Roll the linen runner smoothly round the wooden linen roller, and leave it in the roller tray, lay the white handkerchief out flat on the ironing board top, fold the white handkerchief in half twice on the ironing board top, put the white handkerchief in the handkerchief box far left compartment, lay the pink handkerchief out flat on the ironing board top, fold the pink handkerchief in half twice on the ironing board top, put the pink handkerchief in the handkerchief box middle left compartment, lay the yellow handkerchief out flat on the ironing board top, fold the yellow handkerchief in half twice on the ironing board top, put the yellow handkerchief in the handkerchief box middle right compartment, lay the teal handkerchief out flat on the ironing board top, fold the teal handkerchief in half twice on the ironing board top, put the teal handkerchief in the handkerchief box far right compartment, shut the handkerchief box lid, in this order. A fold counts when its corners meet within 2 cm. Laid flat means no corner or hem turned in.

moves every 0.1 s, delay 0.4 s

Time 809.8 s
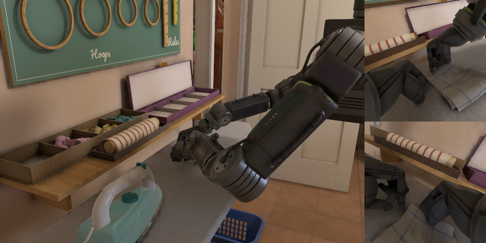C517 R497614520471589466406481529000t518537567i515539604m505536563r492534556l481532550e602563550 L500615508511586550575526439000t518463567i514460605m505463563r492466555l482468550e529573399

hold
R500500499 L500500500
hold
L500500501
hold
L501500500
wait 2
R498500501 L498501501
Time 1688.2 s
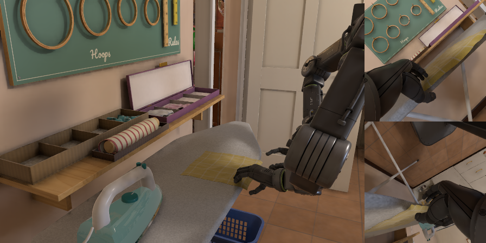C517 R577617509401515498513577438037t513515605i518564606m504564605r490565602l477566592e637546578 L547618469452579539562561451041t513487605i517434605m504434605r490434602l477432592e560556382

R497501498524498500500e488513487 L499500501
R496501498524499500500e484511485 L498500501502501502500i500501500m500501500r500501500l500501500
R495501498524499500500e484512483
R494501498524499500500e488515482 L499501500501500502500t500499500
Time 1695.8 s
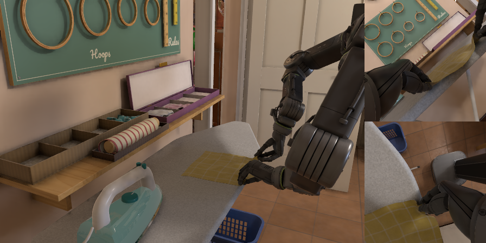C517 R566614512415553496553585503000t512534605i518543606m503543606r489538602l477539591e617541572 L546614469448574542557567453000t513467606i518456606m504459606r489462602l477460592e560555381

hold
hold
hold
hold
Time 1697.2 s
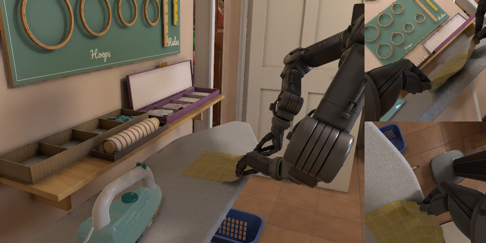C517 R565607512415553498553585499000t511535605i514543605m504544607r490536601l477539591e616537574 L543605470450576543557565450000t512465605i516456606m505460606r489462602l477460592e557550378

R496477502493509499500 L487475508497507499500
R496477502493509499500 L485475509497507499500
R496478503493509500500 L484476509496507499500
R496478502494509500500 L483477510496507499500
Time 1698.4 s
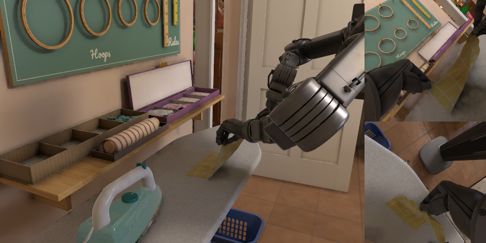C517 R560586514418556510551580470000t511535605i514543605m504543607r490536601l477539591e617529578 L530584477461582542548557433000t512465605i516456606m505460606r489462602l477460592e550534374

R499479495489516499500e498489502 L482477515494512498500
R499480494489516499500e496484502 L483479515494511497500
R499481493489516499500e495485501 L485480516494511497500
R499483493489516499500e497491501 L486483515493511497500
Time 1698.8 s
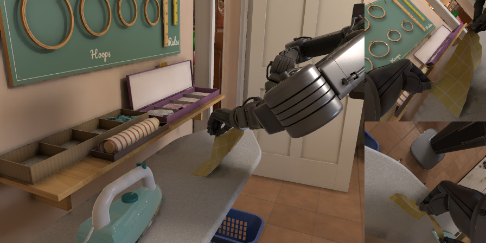C517 R559579514420558516546576454000t512535605i514543605m504543607r490536601l477539591e617527579 L525578481468586541542551425000t512465605i516456606m505460606r489462602l477460592e547529374

R500485493488516499500 L488485515493512498500
R500486493488516499500 L489486514493512498500
R500487493488516499500 L491487514494512497500
R500488492488516499500 L492487514494512497500
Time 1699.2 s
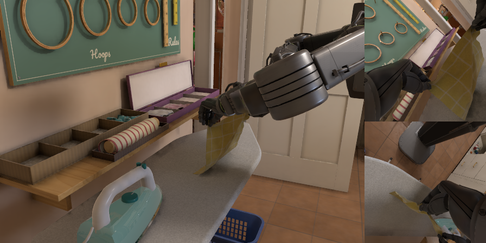C517 R559573512424561522538569438000t512536605i514543605m504543607r490536601l477539591e616523579 L520572485475589538534545417000t512465605i516456606m505459606r489462602l477460592e543523377

R500489491488516499500 L492488514493512497500
R501490491488517499500 L492488514493512497500
R502490490489517499500e496499498 L493489514493512497500
R502491489489517499500e494493499 L493490514493511498500e488445539
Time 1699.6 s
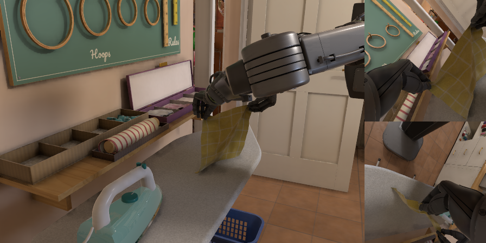C517 R558568510430566527527560425000t513536605i514543605m504543607r490536601l477539591e616523579 L516568490482592534524538410000t512465605i516456606m505459607r489462602l477460592e538515382

R502492488489516500500e494494498 L493491514493510498500e491461534
R502493488488516500500 L494492514493510499500
R502494488488516499500 L496493515493511498500
R502496488488516499500 L499494514493512497500
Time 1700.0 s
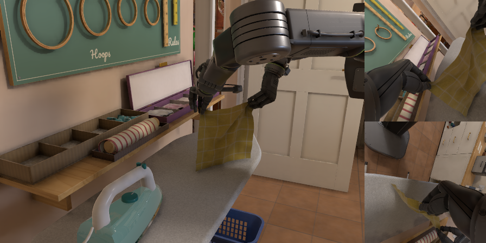C517 R558565508436570531513550414000t513536605i514543605m504542606r490536601l477539591e616524579 L514565494490595530512531406000t512465605i516456606m505459607r489462602l477460592e532503391

R502497487488517499500t502522490 L501495514493513497500
R501499488488516499500e495505495 L502497512493512497500
R501499488488516499500e494500496 L503498512494512497500
R500500488489515499500e493499496 L504499512494511497500
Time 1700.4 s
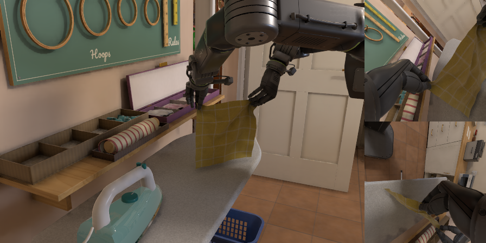C517 R559563504442574533498539408000t514536605i514543605m504542606r490536601l477539591e614523578 L512562498494597523503523403000t512465605i516456606m505459607r489462602l477460592e530495399

R500500489489515499500e494503495 L504499512494511497500
R500500489489516499500e494502495 L505500513494511498500
R500500488489516499500e493499495 L505500513494511498500
R500500488489516499500e493501494 L505501513494511498500
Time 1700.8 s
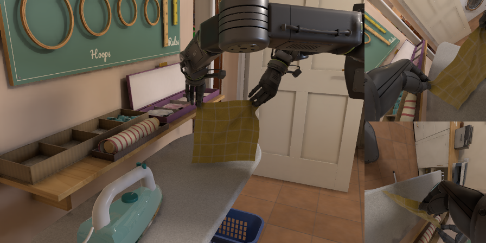C517 R559562500448579533482527405000t514536605i514543606m504541606r490536601l477539591e613525576 L512561502500599516491516402000t512465605i516456606m505459607r489462602l477460592e528499404

R500500487489515499500e493505493 L505501512493511497500
R500500488489515499500e493504493 L505501513493511497500
R500499488489515499500e492499494 L506501513494511497500
R500499489489515499500e491494494 L506501513494511498500
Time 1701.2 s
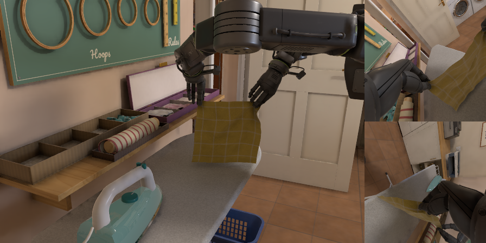C517 R559562497455584531466517407000t515536605i514543606m504541606r490536601l477539591e610526575 L513561506504599509479510403000t512464605i516456606m505459607r489462602l477460592e526501411

R500500489490515499500e491492495 L506501512494511498500
R500500492492511500500e493494496 L505501508
hold
L502500502499502500500
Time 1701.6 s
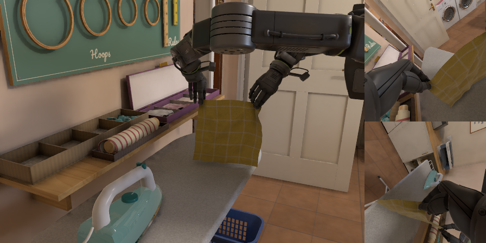C517 R559562493461588528452507413000t515537605i514543606m504541606r490536601l477539591e608526573 L515561510508600501468504405000t512464605i516456606m505459607r489462602l477460592e525502419

hold
L501500500
hold
hold
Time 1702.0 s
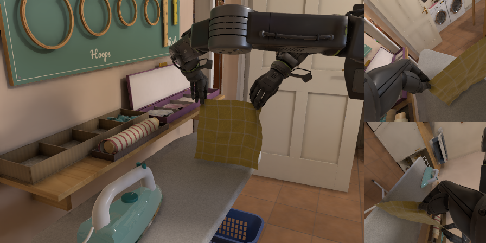C517 R558562491464590525442500418000t515537605i514544606m504541606r490536601l477539591e606524571 L516561512510599496461500408000t512464605i516456606m505459607r489462602l477460592e525503426

hold
hold
hold
hold
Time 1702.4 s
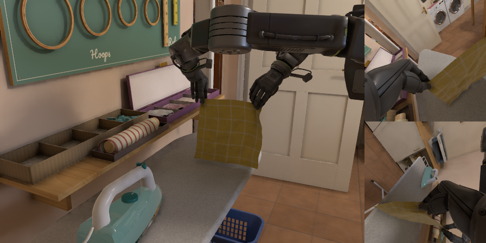C517 R558562491464590525442500419000t515537605i514544606m504541606r490536601l477539591e606524571 L516561512509599496460500408000t512464605i516456606m505459607r489462602l477460592e525503426

hold
R499504494499500500500 L498503495499500500500
R497507489498499501500 L496506490497501501500
R495509485497499502500 L493509486496501502500
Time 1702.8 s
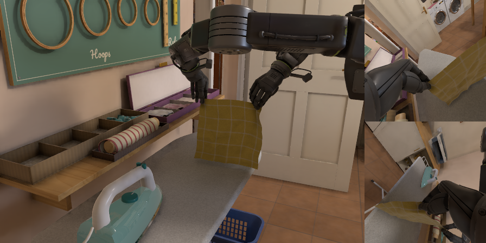C517 R558562491464590525442500418000t515537605i514544606m504541606r490536601l477539591e606524571 L516561512509599496460500408000t512464605i516456606m505459607r489462602l477460592e525503426

R494511484496498502500 L492511484496501502500
R494512485496498502500 L492512484496501502500e500499496
R494513485497498502500 L493513484496501502500
R494514485497498503500 L493512485496500502500
R495515485497498503500 L494512486496500502500
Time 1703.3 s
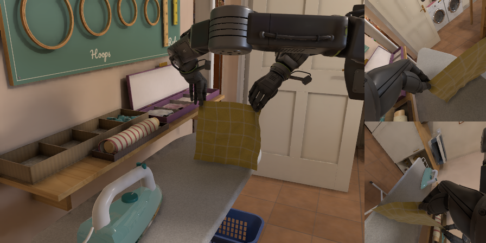C517 R557563488463590523443498418000t515537605i514544606m504541606r490536601l477539591e605526570 L514563509508599493460497409000t512464605i516456606m505459607r489462602l477460592e525503425

R495515486497498503500 L494512485496500502500
R495514486497498502500 L494513485496501502500
R495514486497498502500 L493513486496501502500
R495514485497499502500 L493513486496501502500
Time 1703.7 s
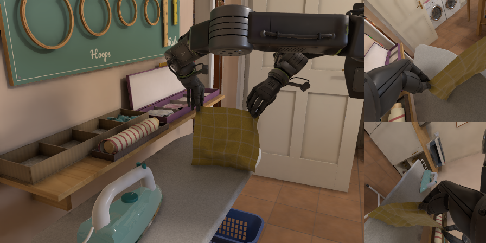C517 R555567483461590519444494417000t515537605i514543606m504541606r490536601l477539591e603530567 L512567505506599489459493409000t512464605i516456606m505459607r489462602l477460592e525503424

R495514484496499503500 L492512486496500502500
R494514484496498503500 L492512485496500502500
R493514484 L493513484496500502500
R493514483497498502500 L493514483496501502500
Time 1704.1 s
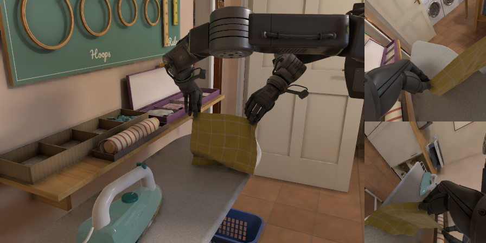C517 R553571479459590516446490416000t515537605i514543606m504541606r490536601l477539591e603534564 L509570500504599485459488410000t512464605i516455606m505459607r489462602l477460592e525504423

R493514483497498502500 L493514483
R494514482497498503500 L492514482496501501500
R494513482497498503500 L492514481496500501500e500501496
R494513482497498503500 L492514481496500502500
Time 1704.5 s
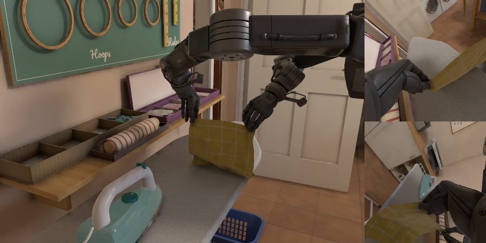C517 R550575474456589512448486416000t515537605i514543606m504541606r490536601l477539591e602538561 L507574496503598481459484410000t512464605i516455606m505459607r489462602l477460592e525505421

R492513481497498502500 L492514481496500502500
R491514481497499502500 L491514481
R490514480497499502500 L491514481497501501500
R491514479e493510481 L490513481
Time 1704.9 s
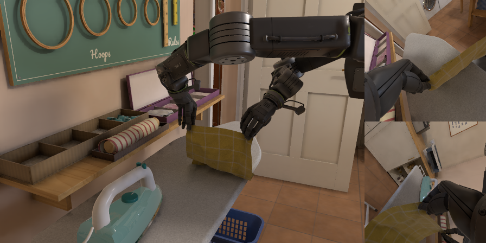C517 R548580468454588509450482415000t515536605i514543606m504541606r490536601l477539591e601542557 L504578490501597477459480411000t512464605i516455606m505459607r489462602l477460592e525507420

R491513478498499501500 L490513480498501501500
R491512477 L490513479498500501500
R491512477499499501500 L490513478498500501500
R491513477499499502500 L490513477498500501500e501503493
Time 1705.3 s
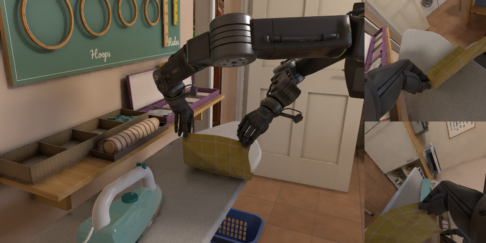C517 R544584462452588505452479415000t515536605i514543606m504540606r490536601l477539591e600546552 L501583484500597474459477412000t512464605i516455606m505459607r489462602l477460592e525508418

R491513476498499502500 L490512476
R492512477 L490511477498500501500
R494508483 L493508483
L497505490499500501500
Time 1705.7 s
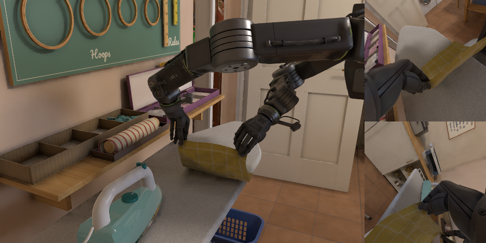C517 R541588455451587504453477415000t515536605i514543606m504541606r490536601l477539591e597549544 L497587477499596472459474413000t512464605i516455606m505459607r489462602l477460592e526510415

hold
hold
hold
hold
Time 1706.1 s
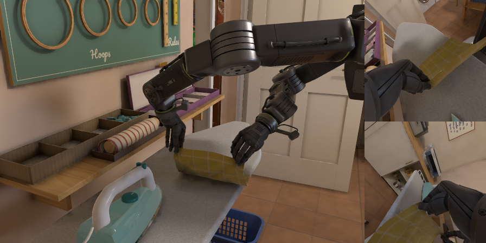C517 R538591449451587502453476415000t515536605i514543606m504541606r490536601l477539591e597552539 L494590471498596471459473413000t512464605i516455606m505459607r489462602l477460592e526511413

hold
R500500495
R499499491e500503490 L503500499
R498499488e501505486 L503500498
R497500487e502508485 L504500496
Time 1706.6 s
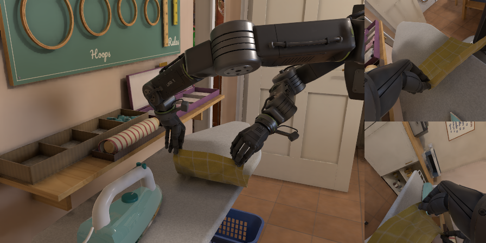C517 R538591449450587502453475415000t515536605i514543606m504541606r490536601l477539591e596552538 L494590470498596471459473413000t512464605i516455606m505459607r489462602l477460592e526511413

R497501487e503509485 L504501496
R497500487e503509484 L504501496
R498499486e503509484 L504501496
R498499487e502508484
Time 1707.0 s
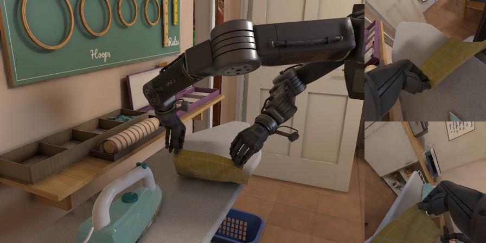C517 R537590446450587502453475415000t515536605i514543606m504540606r490536601l477539591e596553536 L495590470498596471459473413000t512464605i516455606m505459607r489462602l477460592e526511412

R499499490e502506488 L503501497
hold
hold
R501501499
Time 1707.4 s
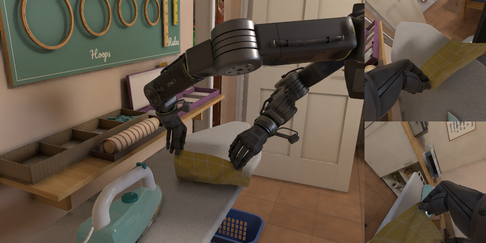C517 R536590442451587502453476415000t515536605i514543606m504540606r490536601l477539591e597555531 L495590469498596471459473413000t512464605i516455606m505459607r489462602l477460592e526511411

hold
hold
R503502505500499500500 L502501502
R504504510500498500500 L502503504500499500500
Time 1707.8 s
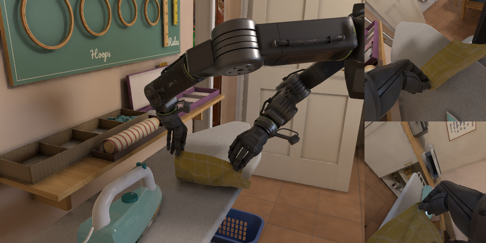C517 R535590440450587502453475415000t515536605i514543606m504540605r490536601l477539591e598557528 L496590468498596471459473413000t512464605i516455606m505459607r489462602l477460592e526510410

R506506514500497501500 L502505505
R506508515500496501500e509505515 L502506506500498500500
R506508515e511508514 L502507506
R506509514500496500500e512509513 L502507506500498500500
R506509515500497500500e510506514 L502508507
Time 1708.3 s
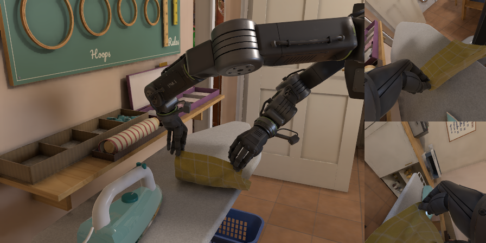C517 R536591441450587501454475414000t515536605i514543606m504540605r490536601l477539591e598557529 L496591469498596471459473413000t512464605i516455606m505459607r489462602l477460592e526511411

R507509515500497500500 L502507508
R507509515499497501500 L502508508500499501500
R507510515 L502509508499499501500
R507511515 L503511508
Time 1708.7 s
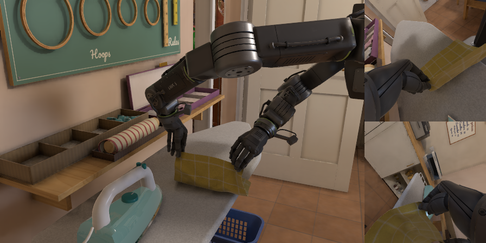C517 R537593446450587500458475413000t515536605i514543606m504540605r490536601l477539591e601558533 L496593470499596471461473412000t512464605i516455606m505459607r489462602l477460592e526512412

R507512515 L503512509
R507512514499499500500 L503512510499500501500
R507512513 L503511511
R506512513499499501500 L504511512499500501500
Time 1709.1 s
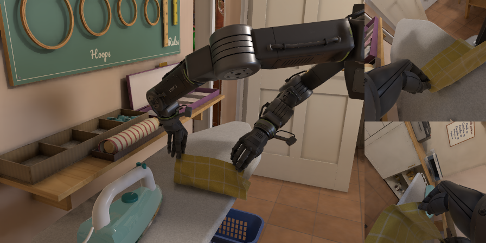C517 R539596450449586498460474412000t515536605i514543606m504540605r490536601l477539591e604560538 L496595473499596470462472412000t512464605i516455606m505459607r489462602l477460592e526513414

R505512513 L505511511499500501500
R505511512499500501500 L505511510
R505511512499500501500 L504511509499501501500
R506510511 L503511508
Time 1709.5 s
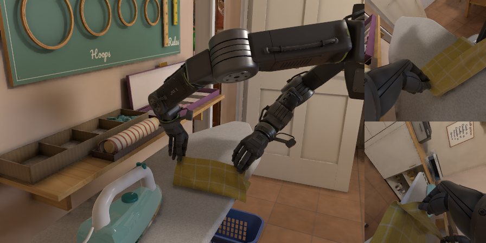C517 R541599454449586497461474412000t515536605i514543606m504540605r490536601l477539591e607561542 L497598476498595469462471412000t512464605i516455606m505459607r489462602l477460592e526515418

R506511511499499501500 L504510508498500501500
R506510511 L504510509
R506511511499499500500 L504510509
R506510511 L504511510
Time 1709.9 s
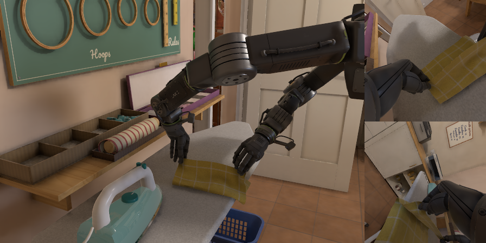C517 R542602458448585496462472412000t515536605i514543606m504540605r490536601l477539591e610562545 L498602479498595468462470412000t512464605i516455606m505459607r489462602l477460592e526517421

R506510510499500500500 L504511510499500500500
R506511510499500501500 L504511510
R505511509 L504510509499501501500
R505510509499499501500 L504509509
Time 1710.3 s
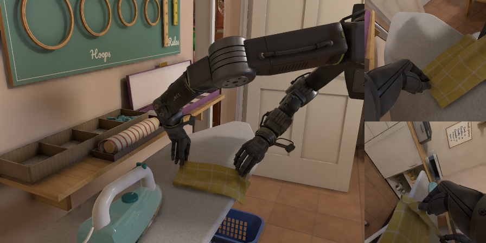C517 R543605462448585494463471412000t515536605i514543606m504540605r490536601l477539591e613563547 L499605481497594467462468413000t512464605i516455606m505459607r489462602l477460592e526519425

R504509509 L504509508499500501500
R505509509 L504509507499500501500
R505509508 L505509507e502503512
R504507506499500500500 L504507506e501501510
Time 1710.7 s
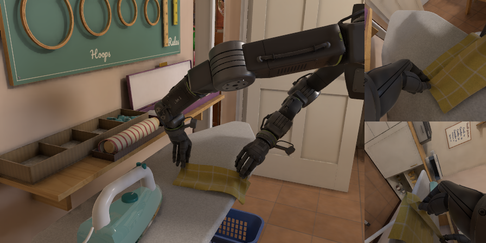C517 R545608465447585494463470412000t515536605i514543606m504540605r490536601l477539591e616564549 L500608484497594466462467413000t512464605i517455606m505459607r489462602l477460592e527522428

Le501500507
hold
hold
hold
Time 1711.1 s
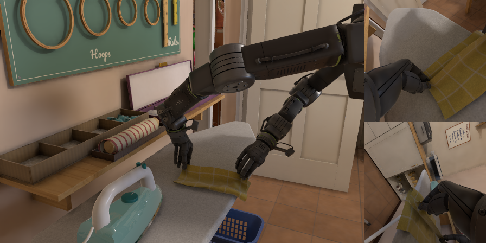C517 R546611467447585493464470412000t515536605i514543606m504540605r490536601l477539591e618564551 L501611487496594465462466414000t512464605i517455606m505459607r489462602l477460592e527524431

hold
R502501501 L502501501499500500500
R503502502 L502502503t503478490
Rt499516493i503490496m500498498r499503501l499503501 L502502503t503484493i500511496m499505496r500497501l499497500
R502502502t498503497i503497498m499504499r499508501l500506500 L502502503t502496497i501503498m499498497r500493501l499494500
Rt497495500i502505500m499508500r499512502l499509501 Lt501505500i501495500m499493499r500493499l500491500
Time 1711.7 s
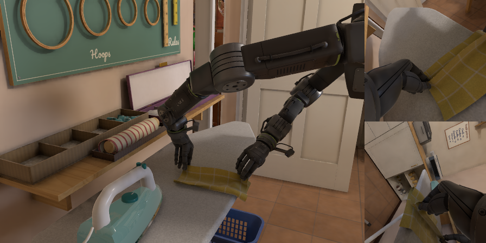C517 R546612468447585492464469412000t515536605i514543606m504540605r490536601l477539591e619564551 L501611487496594465462466414000t512464605i517455606m505459607r489462602l477460592e528524433

Rt496494500i501505500m499507500r500510501l500508500 Lt501506500m499493499r500492500l500493500
Rt497494500i501504499m500505500r500506500l500506500 Lt501507500i500497499m499493500l500495500
Rt499497500m500502500 Lt500504500m499497500l500497500
Ri500501500 Lt500501500m500499500
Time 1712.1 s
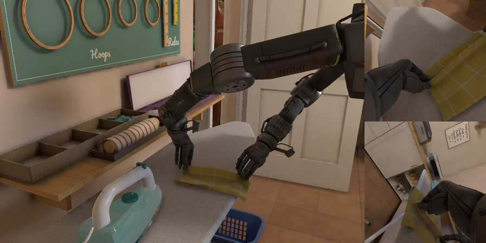C517 R546612468447585492464469412000t517536605i517544606m504542605r490539602l477542592e619564552 L501612488496593464462466414000t512464605i517455606m504458606r489459602l477458592e528524434

Rt500498500i500503500m500503500r500503500l500503500 Lt500502500i500497500m500498500r500496500l500496500
Rl500503500 Lt500502500
Rt500498500 L500500500
hold
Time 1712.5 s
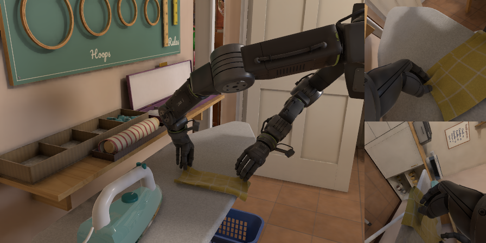C517 R546612469447585492464469412007t512529605i518549605m503549605r489549602l477550592e619564552 L501612488496593464462466414007t513471604i518451605m503450605r489452602l477450592e528524434

Rt500497500i500502500m500503500r500503500l500503500 Lt500503500i500497500m500497500r500497500l500497500
R501501500t500497500i500503500r500503500l500503500 Lt500503500l500497500
Rl500503500 Lt500503500
hold
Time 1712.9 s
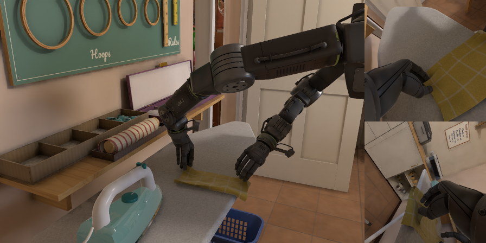C517 R546612469447585492464469412011t512528605i518552605m503552605r489552602l477553592e619564552 L501612488496593464462466414011t513472604i518448605m503449605r489448602l477447592e528524434

R501501501t500499500m500501500r500501500 Lt500501500i500499500m500499500r500499500l500499500
L502501501
R502500503t500499500r500501500l500501500 L502501502t500501500
R502500504 L503500504
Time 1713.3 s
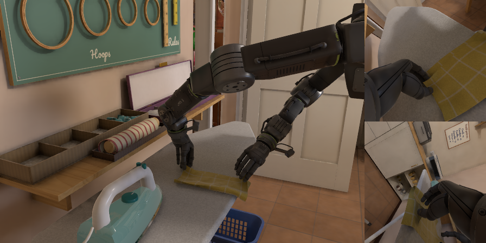C517 R546612469447585492464469412017t512525605i518555605m503554605r489555602l477557592e619564552 L501612488496593464462466414018t513476604i518446605m503446605r489445602l477444592e528524434

R503500505t500499500i500501500m500501500r500501500 L503500506t500501500i500499500m500499500r500499500l500499500
R504501507 L503500507
R505501508t501499500l500501500 L504501508t500501500
R506501509 L505501508
R506501508t500499500i500501500r500501500 L505501509m500499500r500499500l500499500
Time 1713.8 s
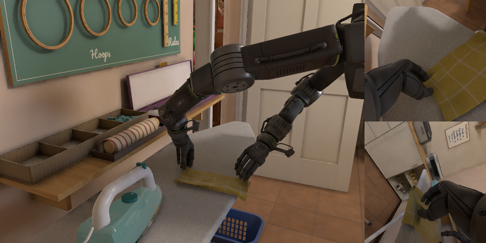C517 R547612469447585492464469412019t512524605i518555605m503555605r489556602l477557592e620564552 L501612489496593464462466414019t513476604i518445605m503445605r489444602l477443592e528524435

R505501508t500499500 L505500508
R504501507 L505500508
R504498506 L504498506
R504495505 L504495505
